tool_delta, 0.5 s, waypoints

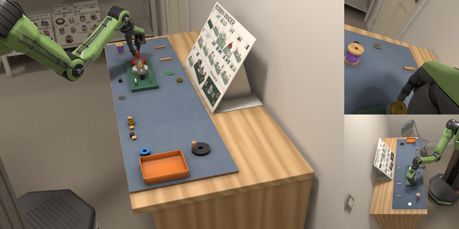R -205 704 1585, 2 100 -1, 45 0 89, 16, tips 13 27 124, 18 70 125, 6 45 72, -10 42 63. Base. Camera 780, -4 55 83, 100 6 0

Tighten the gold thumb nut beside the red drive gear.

R501501500500500500484t491515499i510486498m500500500r500500500 B500500500
